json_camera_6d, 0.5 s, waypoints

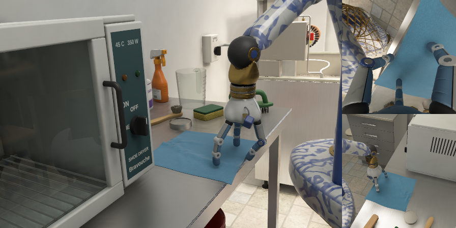R 175 98 845, 4 95 31, -84 -14 52, 95, tips 0 -21 147, 63 36 147, -63 36 147. Camera 374, -7 -95 -30
{"arm": {"position": [0.175, 0.098, 0.845], "rotation": [-0.537, 0.283, -0.794, -0.843, -0.138, 0.521], "gripper": 0.095, "thumb": [0.000, -0.021, 0.147], "index": [0.063, 0.036, 0.147], "middle": [-0.063, 0.036, 0.147]}}

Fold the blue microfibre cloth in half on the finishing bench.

{"arm": {"position": [0.178, 0.101, 0.845], "rotation": [-0.537, 0.286, -0.794, -0.843, -0.144, 0.518], "gripper": 0.095, "thumb": [0.000, -0.021, 0.147], "index": [0.063, 0.036, 0.147], "middle": [-0.063, 0.036, 0.147]}}
